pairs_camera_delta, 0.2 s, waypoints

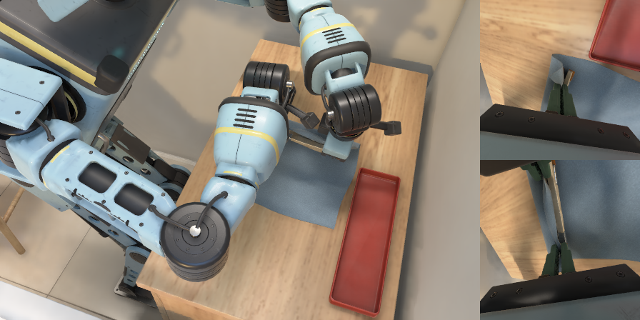R 90 -74 972, 21 29 93, -36 91 -21, 7. L 202 -35 943, 6 24 97, -36 91 -21, 3. Base. Camera 771, -1 -61 -79

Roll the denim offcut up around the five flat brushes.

R: position x=-4 y=+8 z=-4 rotation rx=+0.4 ry=+0.1 rz=-0.2 grip=-1 | L: position x=-4 y=+8 z=-4 rotation rx=+0.5 ry=+0.4 rz=+0.0 grip=-3
